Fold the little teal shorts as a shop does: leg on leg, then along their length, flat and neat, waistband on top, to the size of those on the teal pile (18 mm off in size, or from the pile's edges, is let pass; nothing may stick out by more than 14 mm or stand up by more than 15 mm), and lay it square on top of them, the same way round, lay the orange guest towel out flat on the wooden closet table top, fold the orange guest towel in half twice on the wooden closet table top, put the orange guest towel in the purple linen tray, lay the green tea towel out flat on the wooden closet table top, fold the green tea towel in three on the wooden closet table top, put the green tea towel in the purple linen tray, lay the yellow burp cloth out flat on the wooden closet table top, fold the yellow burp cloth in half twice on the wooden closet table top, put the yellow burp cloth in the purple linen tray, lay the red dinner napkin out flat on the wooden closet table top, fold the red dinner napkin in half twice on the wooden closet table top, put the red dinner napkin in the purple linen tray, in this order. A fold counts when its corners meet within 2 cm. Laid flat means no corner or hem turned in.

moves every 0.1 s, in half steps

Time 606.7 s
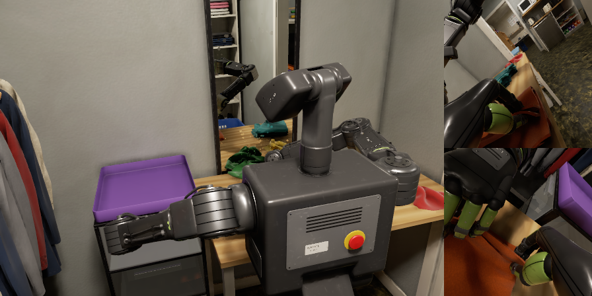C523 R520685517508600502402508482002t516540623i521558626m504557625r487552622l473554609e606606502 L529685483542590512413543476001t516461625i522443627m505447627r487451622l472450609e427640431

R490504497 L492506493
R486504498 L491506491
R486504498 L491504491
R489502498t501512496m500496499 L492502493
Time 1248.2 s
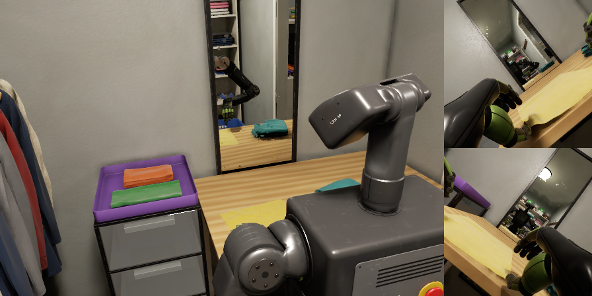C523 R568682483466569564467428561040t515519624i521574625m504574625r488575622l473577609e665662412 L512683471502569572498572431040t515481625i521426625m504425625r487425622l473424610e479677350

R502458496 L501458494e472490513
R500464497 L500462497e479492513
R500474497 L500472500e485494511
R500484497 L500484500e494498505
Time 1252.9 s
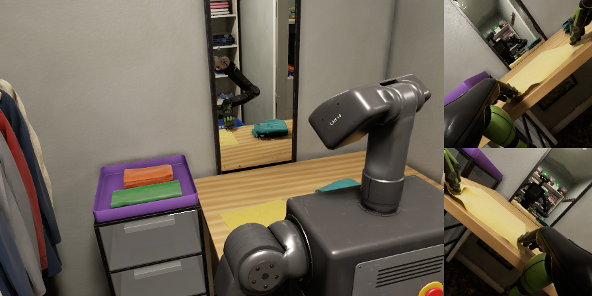C523 R571698481480587546465450579096t515492624i521602625m504602625r488602622l473600605e662663415 L519698467498585553503553415096t515509624i521398625m504397625r487397622l473401605e485679353

R499472498 L500472497e486494508
R499462498 L499462498i500499500e482494513
R499462498 L497460500
R499468498 L499468498
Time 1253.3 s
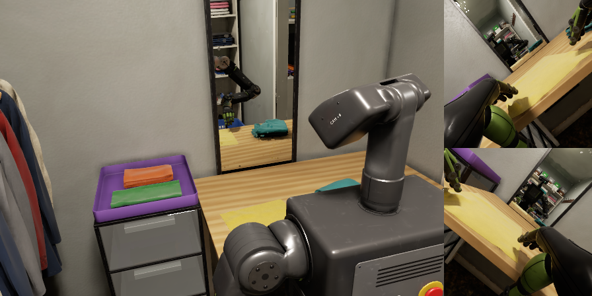C523 R571691480480587546465450579096t515492624i521602625m504602625r488602622l473600605e663661417 L519691466498585553503553415096t515509624i521397625m504397625r487397622l473401605e482678355

R499478498 L500478500
R500490497 L500490500
hold
R500498500 L499498498
hold
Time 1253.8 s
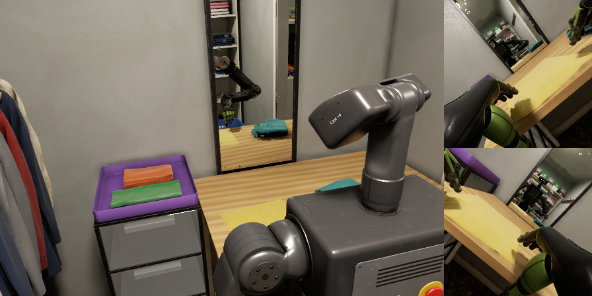C523 R571689480480587546465450579096t515492624i521602625m504602625r488602622l473600605e664661418 L519689466498585553503553415096t515509624i521397625m504397625r487397622l473401605e481678356

L494498499
L488498497
L475496493
L466496490
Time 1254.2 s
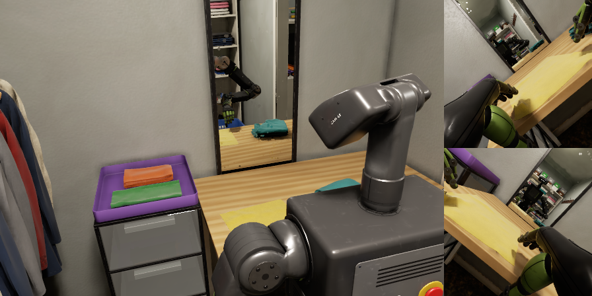C523 R571689480480587546465450579096t515492624i521602625m504602625r488602622l473600605e664661418 L515689466498585553503553415096t515509624i521397625m504397625r487397622l473401605e479677355

L463496487
L463496487
L465496489
L463496490
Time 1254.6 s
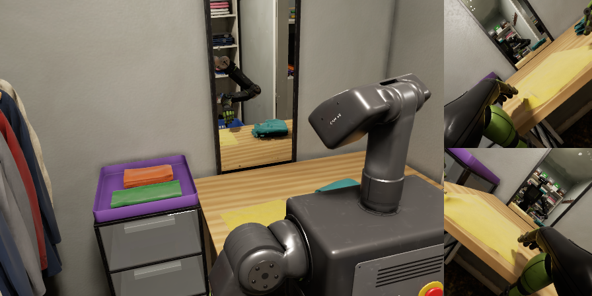C523 R571689480480587546465450579096t515492624i521602625m504602625r488602622l473600605e664661418 L508688463498585553503553415096t515509624i521397625m504397625r487397622l473401605e472674351

L467498492
L472496493
L484496495
hold
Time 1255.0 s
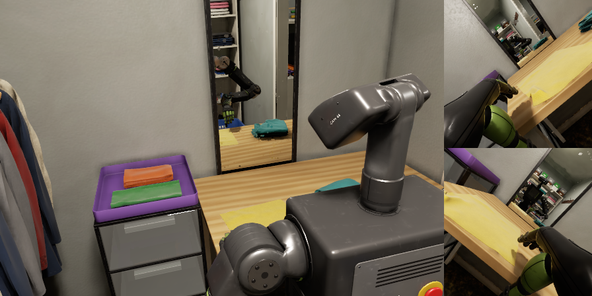C523 R571689480480587546465450579096t515492624i521602625m504602625r488602622l473600605e664661418 L503688462498585553503553415096t515509624i521397625m504397625r487397622l473401605e468670349

hold
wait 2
L503488510494498499500t500497500i500503500m500503500r500503500l500499500
L504478522487498499500t500493502i500501501m500502501r500505500l500501501
L506468535482496499500t500494500i500502500m500505500r500503500l500503501
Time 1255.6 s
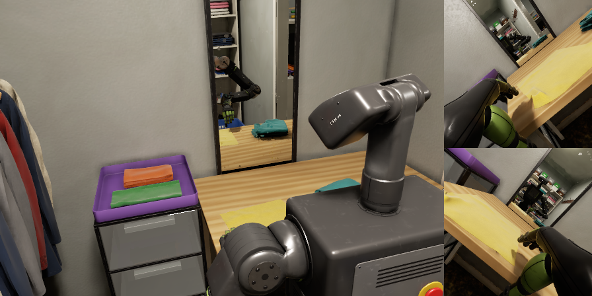C523 R571689480480587546465450579096t515492624i521602625m504602625r488602622l473600605e664661418 L503686464498587549504549413091t515506624i521400626m504399625r487400622l472401605e467671354

L510464540474494499500t500495500i500510500m500511500r500509500e494502601
L511466542472494498500t500499500i500502500m500501500r500504500
L508474539472494498500t500487501i500507501m500502500r500505500l499501500
L509482536474494499500t500491500i500503500m500505500r500504500l499505502
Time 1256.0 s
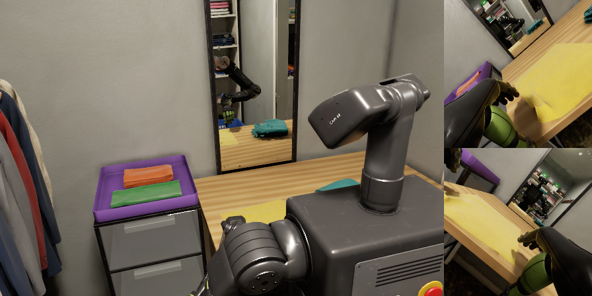C523 R571689480480587546465450579096t515492624i521602625m504602625r488602622l473600605e664661418 L505680472497595531509531405080t515500625i521405626m504404626r487406622l473408608e468671375

L508490531479496498500t500492499i500509499m500511500r500510500l499506501
L508500531482496499500t500497499i500507499m500510500r500504500
L505508531483496497500i500509500m500505500r500504500l500503500
L505512531486496498500t500497500i500505500m500505500r500504500l500503500
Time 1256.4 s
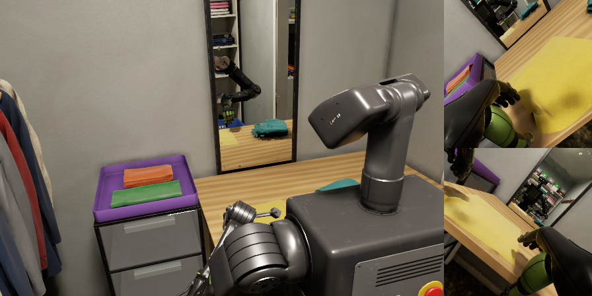C523 R571689480480587546465450579096t515492624i521602625m504602625r488602622l473600605e664661418 L507680479498599516512516402060t515491625i521416626m504415625r487413622l473414609e472670389

L506514528486494498500t500497500i500505500m500505500l500505500
L504518522486494498500t500496500i500504500m500505500r500505500
L503518518486496498500t500496500i500504500m500505500r500505500l500503500
L501516509489496498500t500496500r500505500
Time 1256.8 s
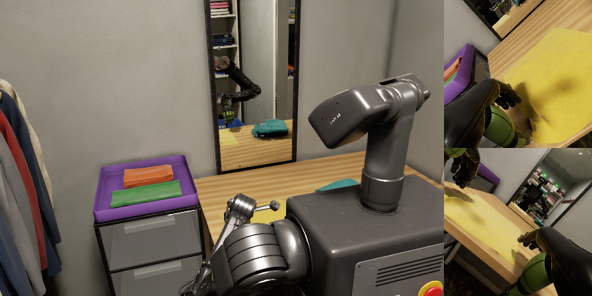C523 R571689480480587546465450579096t515492624i521602625m504602625r488602622l473600605e664661418 L507685484499600505516505401050t515487625i520422626m504421626r487419622l473419609e476669397

L501516504493498500500i500502500m500501500
L500518500t500491499i500506499m500503499
L499518498500500500500t499500500i501501500m500501500
L499518496t500501500i501499500
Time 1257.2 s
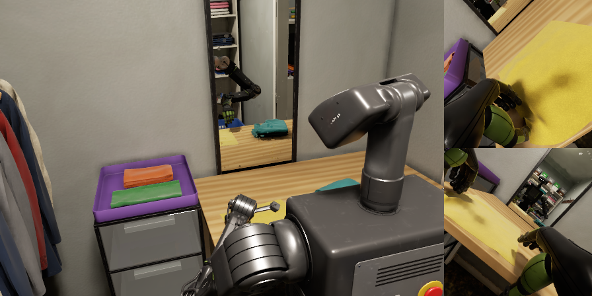C523 R571689480480587546465450579096t515492624i521602625m504602625r488602622l473600605e664661418 L508689484499600502517502401040t515481624i521426625m504424625r487422622l473420609e477669397

L499518498t500503500m500499500
L499516498
L499512498
L500506497
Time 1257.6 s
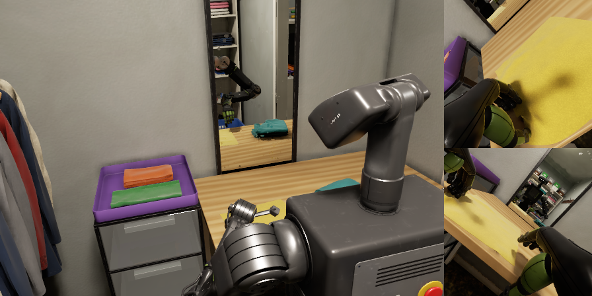C523 R571689480480587546465450579096t515492624i521602625m504602625r488602622l473600605e664661418 L508692484500600502517502401045t515484624i521424625m504423625r487422622l473420609e478670396

L500506497t500501500i500499500m500499500r500499500l500499500
hold
L498504497t501504501i500497500m500497500r500497500l500497500
hold
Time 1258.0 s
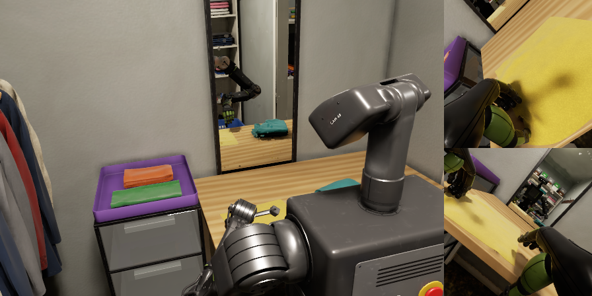C523 R571689480480587546465450579096t515492624i521602625m504602625r488602622l473600605e664661418 L508692484500600502517502401047t515484624i521422625m504421625r487420622l473418609e478670396

L498504494t501507501i500495500m500496500r500496500l500496500
L501504492t500508500m500497500
L500504490t500510500i500496500m500496500r500496500l500497500
L500504490t500510500m500497500
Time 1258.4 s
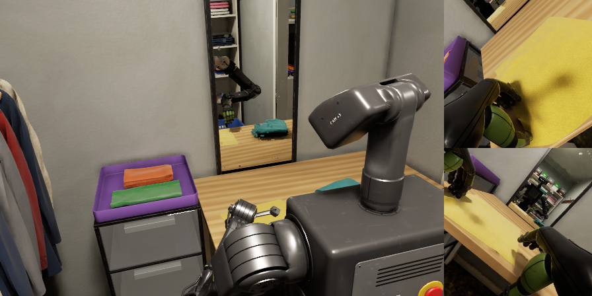C523 R571689480480587546465450579096t515492624i521602625m504602625r488602622l473600605e664661418 L508692484500600502517502401058t515490624i521417625m504417625r487416622l473414609e478670395

L500504490t501510500i500496500m500496500r500496500l500497500
L502506489t501509499m500497500
L502506489499500498500t501509499i500496500m500495500r500496500l500497499
L500506490m500497500l500498499
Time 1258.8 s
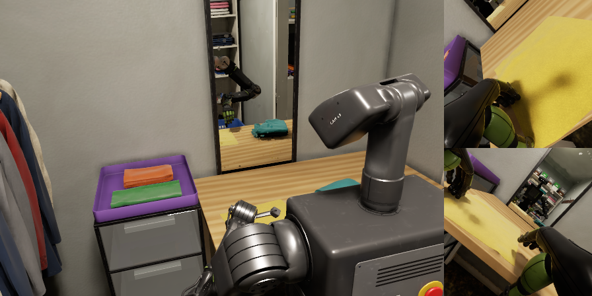C523 R571689480480587546465450579096t515492624i521602625m504602625r488602622l473600605e664661418 L508692482500600501517501401070t515498624i522413625m504413625r487412622l473412609e477670394

L499504491t501506500i499497500m500496500r500497499l500497499
L500504493m500496501l499496499
L501504494t501504500m500496501
Lt501502500i500499500m500496501r500499500
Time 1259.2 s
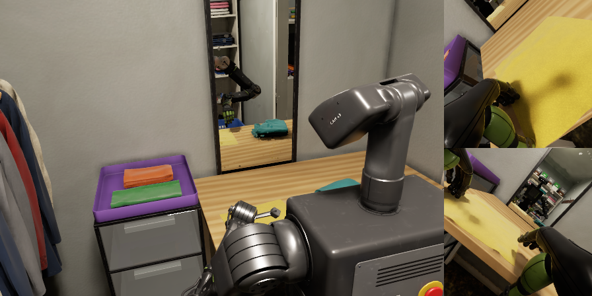C523 R571689480480587546465450579096t515492624i521602625m504602625r488602622l473600605e664661418 L508692482500600502517502401074t515500624i521411625m504412625r487410621l473408608e477671394

Lt501501500
Lt501500500m500496500
Lm500499500r500504500l500503501
L500504497t500494501i500503500m500501500r500507500l500506501
L500502497501500502500t500489501i500505500m500503500
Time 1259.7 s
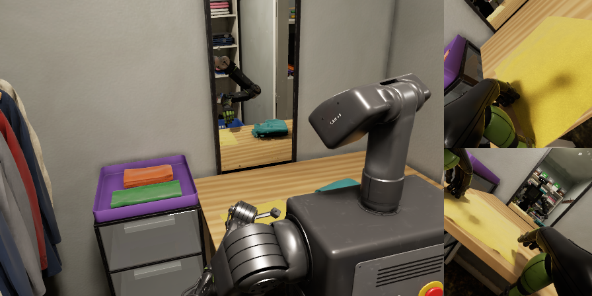C523 R571689480480587546465450579096t515492624i521602625m504602625r488602622l473600605e664661418 L508692481500600501517501401073t515499624i521411625m504411625r487413621l473412609e477671394

L500496497
R499498498 L499488498503500500500l500501500
L500478500506500501500t500496500i500502500m500503500r500503500l500503500
L499472498506498501500t500506499i500495500m500496500r500493500l500497500
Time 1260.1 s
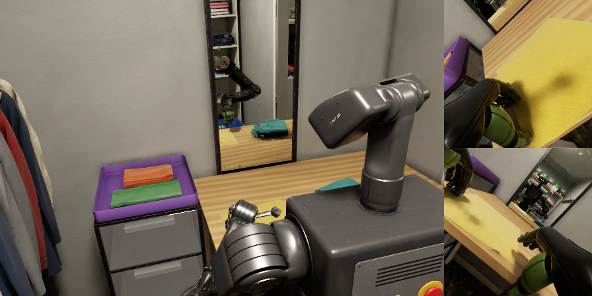C523 R571689480480587546465450579096t515492624i521602625m504602625r488602622l473600605e664661418 L508690482499600503517503401059t515489625i521415625m504414625r487417621l473415609e477670394

L500474497r500493500l500495499
L500480497503500500500
Ll500497499
Lt500501500l500499500
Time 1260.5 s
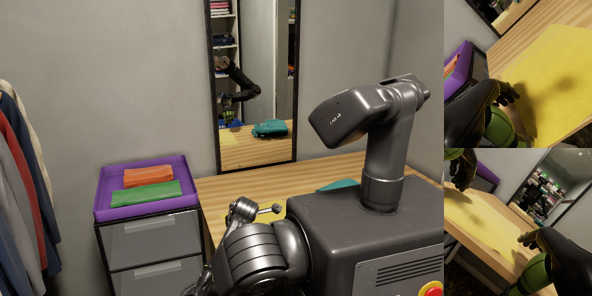C523 R571689480480587546465450579096t515492624i521602625m504602625r488602622l473600605e664661418 L508686481499600505517505402071t515496624i521410625m504410625r487410621l473410609e477670395

hold
Ll500500501
Ll500499500
Ll500498499
L500496497
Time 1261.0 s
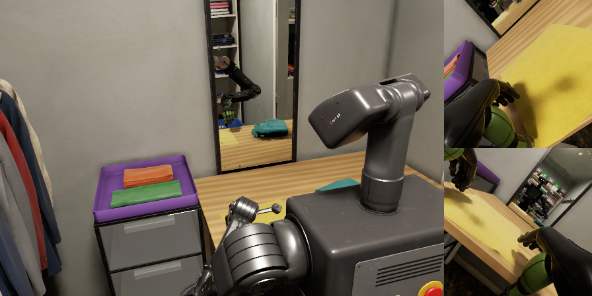C523 R571689480480587546465450579096t515492624i521602625m504602625r488602622l473600605e664661418 L508686481499600505517505402071t515496624i521410625m504410625r487410621l473409609e477670394

hold
hold
L500498497l499497499
hold
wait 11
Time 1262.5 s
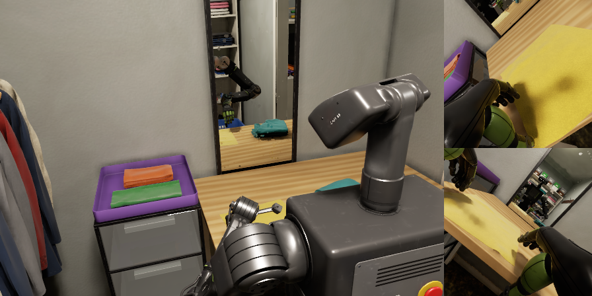C523 R571689480480587546465450579096t515492624i521602625m504602625r488602622l473600605e664661418 L508686481499600505517505402071t515496624i521410625m504410625r487410621l473410609e477670394

L503496483507502500500t500502500i500498500m500498500r500497500l499496499
L508494467514502502500t500506500i500494500m500494500r500494500l499493497
L512496452522502503500t500507500i500494500m500493500r500493500l499493497e481514440
L513500443527504503500
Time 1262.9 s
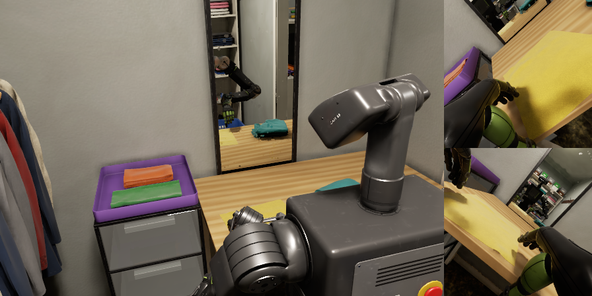C523 R571689480480587546465450579096t515492624i521602625m504602625r488602622l473600605e664661418 L510685474497598518515518403084t515502624i521404626m504404625r487404621l472403606e475672387

R499498498503500500500 L512502449528504504500t500505500i500496500m500495500r500495500l500496498
R500500500504498502500 L507504462528504504500i500496500r500496500
R500506503505496504500e508496497 L504512472528504504500
R501510504508494504500e508496494 L501520477527504503500t500502500i500498500m500498500r500498500
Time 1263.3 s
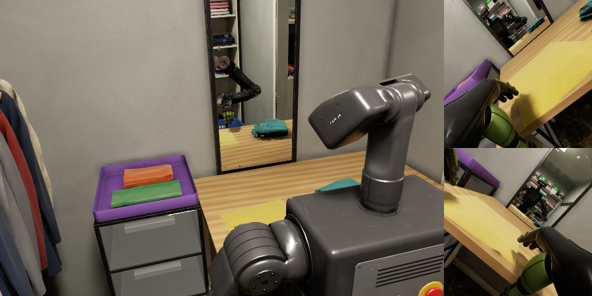C523 R570690481477585548464447577096t515492624i521602625m504602625r488602622l473600605e664660417 L512687467495592538512538408092t515507624i521400625m504400625r487399621l472400605e472674370

R500514503511494505500e506500488 L500526480528504502500
R500518503509494506500e503504483 L500532483528502502500i500499500m500498500r500498500l500499500
R498520504508494504500e500508483 L501534484528502504500
R498522504508494504500e498510484 L502532489528504504500t500501500i500499500l500499499
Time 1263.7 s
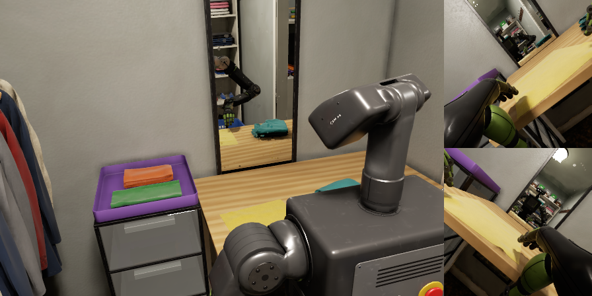C523 R570694482472580552462441571096t515492624i521602625m504602625r488602622l473600605e665661414 L512694465494583556508556418095t515508624i521398625m504398625r487397622l472399604e474675355

R498522501508496504500e498508484 L501528492524504502500
R500520500e498508487 L501526494516502501500
R500518500503498500500 L500522497l500501501
R500518500 L499520498
